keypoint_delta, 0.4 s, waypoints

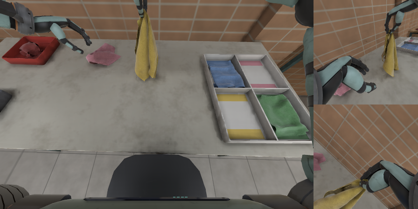R -48 166 418, -6 96 28, 2 -28 96, 1, tips 13 35 103, 17 47 105, 3 50 105. L -249 229 344, 53 84 -12, -25 2 -97, 34, tips 13 -16 105, 18 -63 105, 4 -63 106. Base. Head 0 49. Camera 450, 0 89 46, 100 0 0

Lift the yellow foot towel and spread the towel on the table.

R510433475500496512501498503t502514494i500489496m501494497 L496498493537479504527478516t500499500i500501500m500500500 B500500500
